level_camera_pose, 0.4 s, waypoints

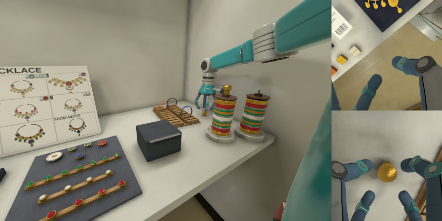R 213 232 657, 0 100 0, -99 0 16, 51, tips 0 -32 123, 32 0 123, 0 32 123, -32 0 123. L -462 -66 -39, 0 100 0, 81 0 59, 23, tips 0 18 123, 96 0 109, 0 -18 123, -96 0 109. Base. Head -46 21. Camera 1082, 0 36 93, 100 0 0
R553558414500600500401500516051t500500500i500500500m500500500r500500500 L385484240500600500581500559023t500500500i500500500m500500500r500500500 B500500500 E500500

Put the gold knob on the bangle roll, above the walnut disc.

R554563414500600500401500516051 Lr501500501
